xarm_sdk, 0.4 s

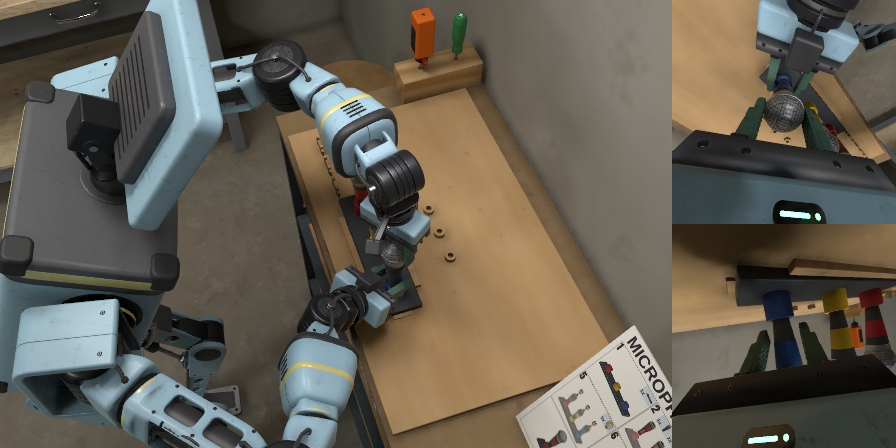R 539 -53 77, 68 58 -46, -65 76 -2, 42. L 540 -51 172, 0 1 -100, -71 71 0, 50. Base. Camera 430 -739 1291, 1 56 -83, 99 -11 -6
right.set_servo_cartesian([539.0, -52.5, 77.1, -177.9, 62.5, -137.2])
right.set_gripper_position(322)
left.set_servo_cartesian([539.9, -51.4, 172.1, 180.0, 0.4, -135.0])
left.set_gripper_position(385)
base.move(0.0, 0.0, 0.0)

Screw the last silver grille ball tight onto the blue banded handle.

right.set_servo_cartesian([539.1, -52.6, 77.1, -177.9, 62.5, -137.3])
left.set_servo_cartesian([539.8, -51.3, 161.3, 180.0, 0.4, -135.0])
left.set_gripper_position(309)
